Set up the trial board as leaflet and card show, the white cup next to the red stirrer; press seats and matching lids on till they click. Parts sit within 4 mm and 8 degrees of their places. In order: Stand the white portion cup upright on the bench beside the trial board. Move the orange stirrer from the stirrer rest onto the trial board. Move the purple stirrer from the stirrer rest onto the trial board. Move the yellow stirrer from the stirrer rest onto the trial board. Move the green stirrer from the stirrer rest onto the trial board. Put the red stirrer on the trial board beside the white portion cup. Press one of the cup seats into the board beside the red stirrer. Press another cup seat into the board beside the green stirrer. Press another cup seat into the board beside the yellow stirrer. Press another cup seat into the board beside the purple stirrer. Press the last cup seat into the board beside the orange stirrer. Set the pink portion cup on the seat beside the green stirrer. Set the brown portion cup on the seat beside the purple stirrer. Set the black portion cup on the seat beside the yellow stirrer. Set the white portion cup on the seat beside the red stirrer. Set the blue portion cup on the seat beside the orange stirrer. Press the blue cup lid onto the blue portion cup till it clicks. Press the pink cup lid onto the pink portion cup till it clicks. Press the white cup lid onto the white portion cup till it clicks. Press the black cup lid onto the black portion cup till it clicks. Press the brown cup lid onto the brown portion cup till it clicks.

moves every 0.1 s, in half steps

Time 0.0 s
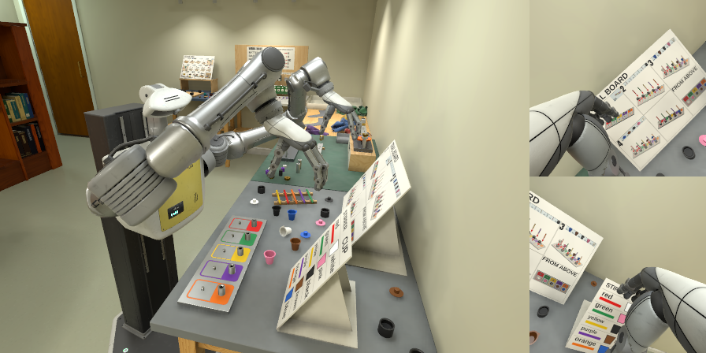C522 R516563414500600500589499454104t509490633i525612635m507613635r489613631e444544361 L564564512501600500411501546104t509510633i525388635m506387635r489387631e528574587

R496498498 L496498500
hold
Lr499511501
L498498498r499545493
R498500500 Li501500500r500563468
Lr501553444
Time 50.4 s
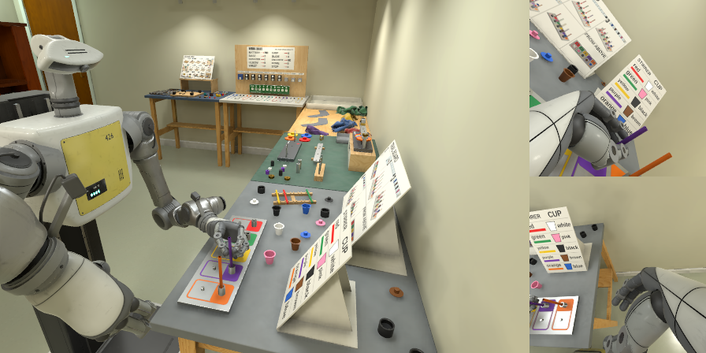C522 R445581339490572569576550459048t513519634i525582636m507582635r490543571e343529307 L477617413511509401401494488007t517461634i526439636m507437635r489455566e400654522

L500492506i500498500m500498500
L499488528502500500500t499504500i500495500m500496500
L500484556508500500500i500495500m500497500r500501503
L509482578520500501500r500501504e518492543
L522484589532502503500r500501504e540484548
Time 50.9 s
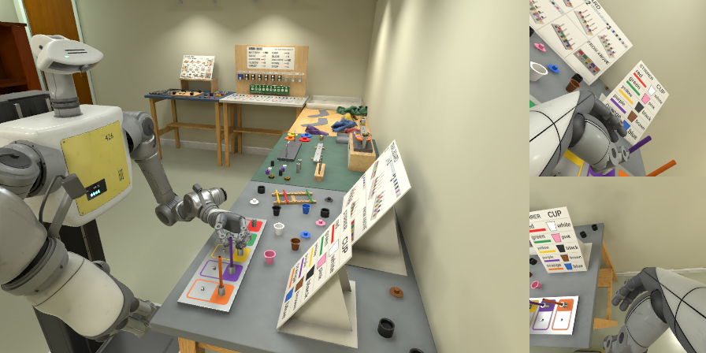C522 R445581339490572569576550459048t513519634i525582636m507582635r490543571e343529307 L478615423511516402401495488015t516465634i526433636m507433635r489456568e402653529

L530488591538502504500r500500503
L534490591540504502500
L536492590540504502500i500501499
L536492592542504502500
L536492594542502502500e582424588
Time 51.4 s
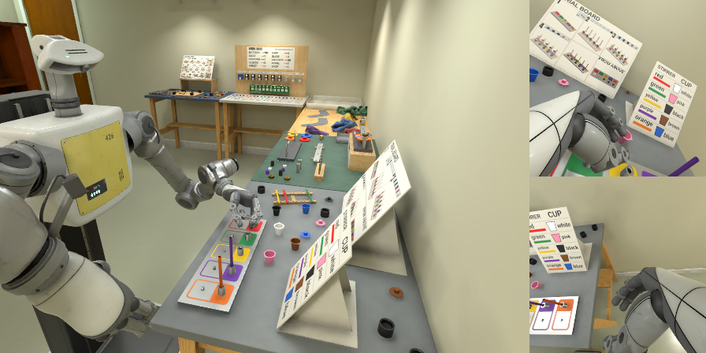C522 R445581339490572569576550459048t513519634i525582636m507582635r490543571e343529307 L486614446508548413401496489015t516465634i526434635m507433635r489456571e420642548

L536492594542502502500e574418585
L538494592542502504500e563418575
L538494590542504504500e553420566
L538494588542504502500e545422558
L536494586542502502500e540424552
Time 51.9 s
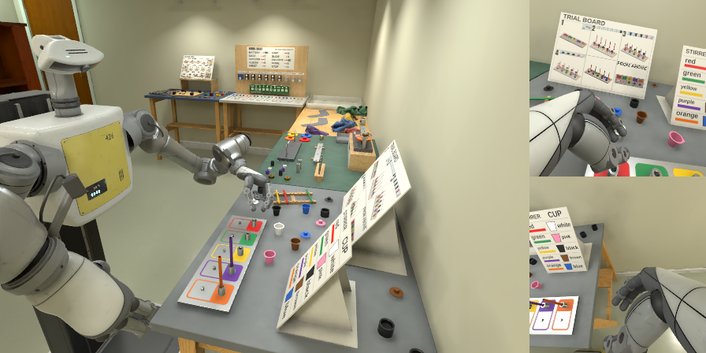C522 R445581339490572569576550459048t513519634i525582636m507582635r490543571e343529307 L496614470505576436401498490015t516465634i526434635m507433635r489456571e435623567

L536498586542502502500e532426547
L536502586540502502500e524430543
L536508586540502502500e516436539
L532516587542502502500e512442536
L530520585542502502500e507448532
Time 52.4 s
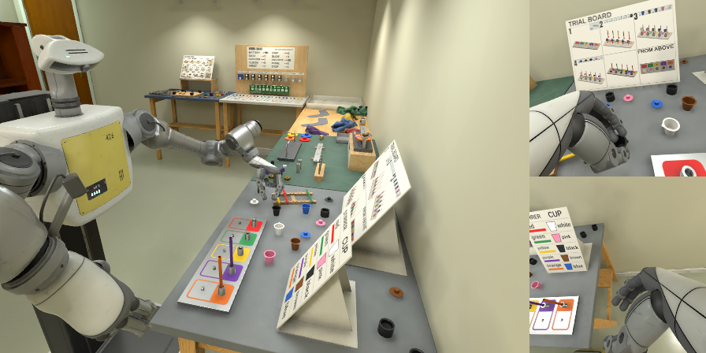C522 R445581339490572569576550459048t513519634i525582636m507582635r490543571e343529307 L505617493502594467400499491015t516465634i526434635m507433635r489456571e439606578

L528524585542504502500e503452530
L528526583540504502500e501456524
L528524581540502500500e503460520
L523518569534500500500e505468514
L516514551528502501500e506476508
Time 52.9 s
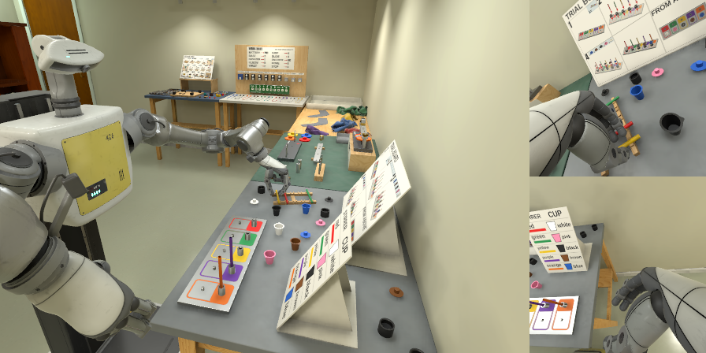C522 R445581339490572568576550459048t513519634i525582636m507582635r490543571e343529307 L512623515500600501400500493015t516465634i526434635m507433635r489456571e440595585

L509506530516502499500
hold
hold
hold
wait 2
L498500498
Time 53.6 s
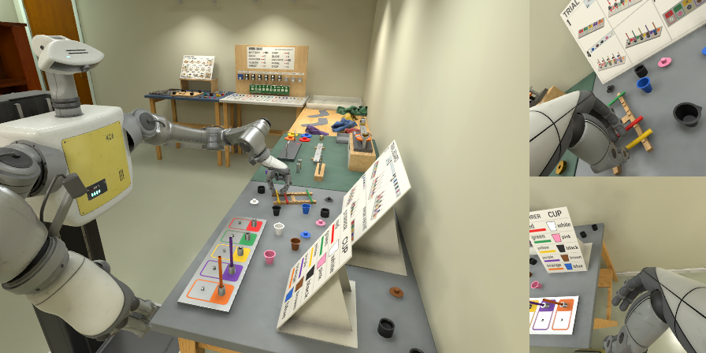C522 R445581339490572568576550459048t513519634i525582636m507582635r490543571e343529307 L513624519500600508400501494015t516465634i526434635m507433635r489456571e440593585

hold
hold
hold
L496512500
L496526502
L496532502
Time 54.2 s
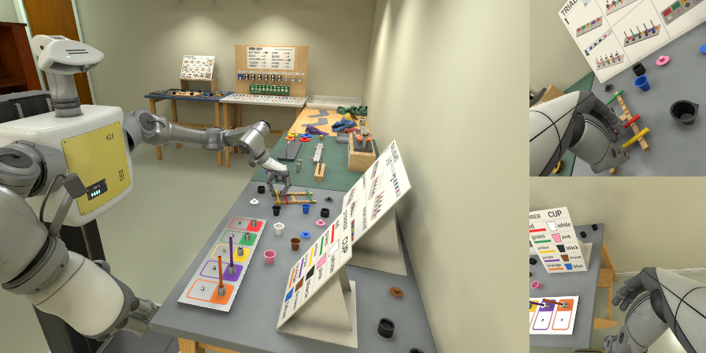C522 R445581339490572568576550459048t513519634i525582636m507582635r490543571e343529307 L513627519500600508400501494015t516465634i526434635m507433635r489456571e439594585

L498526502
L498514502
hold
hold
hold
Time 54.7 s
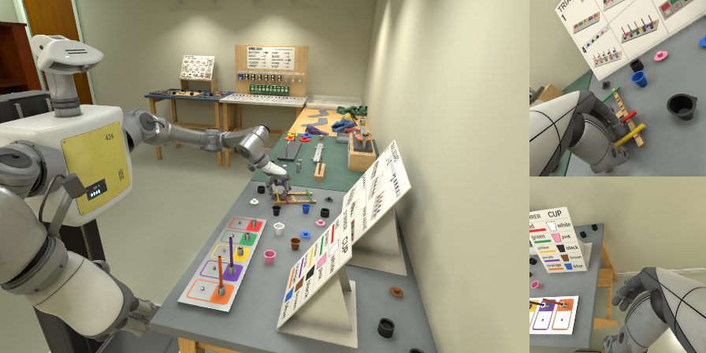C522 R445581339490572569576550459048t513519634i525582636m507582635r490543571e343529307 L513630519501600508400502494015t516465634i526434635m507433635r489456571e438595585

Lt500497500i500502500m500502500
L498506502t501496500i500504500m500504500
Lt501496500
Lt501496500i500504500m500504500
Lt501496500i500500501m500498501
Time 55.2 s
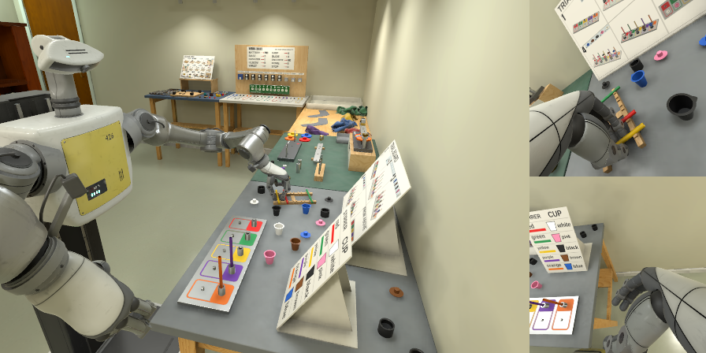C522 R445581339490572569576550459048t513519634i525582636m507582635r490543571e343529307 L513631519501600508400502494007t517461634i526437635m507438634r489456571e438595585

Lt501496500i500499500m500498501
Lt500498500
Lt500498499i499504499m500501500r500500499
Lt500498499r500500497
L498500502498500502500t500497499
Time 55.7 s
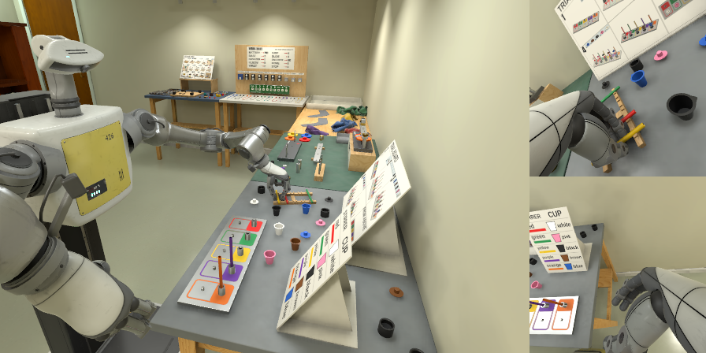C522 R445581339490572568576550459048t513519634i525582636m507582635r490543571e343529307 L513631519501600508400501494005t517459634i526438636m507438635r489456570e438595585

L494478496496500502500t500497499m500501500r500500497e504500498
L491454486490498500500t500497499r500499497e508496498
L486440467478496499500t500497499i500502499m500502499e510502494
L480442447466496498500t500496499e505514488
L475448435460496498500e501526486
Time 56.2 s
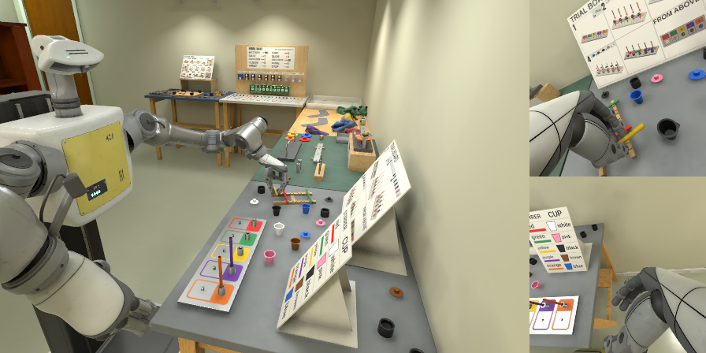C522 R445581339490572568576550459048t513519634i525582636m507582635r490543571e343529307 L510619510502599490400501492005t517459634i526438635m507438635r489455566e439596584

L471452433460496496500e501530482
L471454437460496496500e499536480
L471456437460498496500
L473462437460498496500
L471470435458496496500
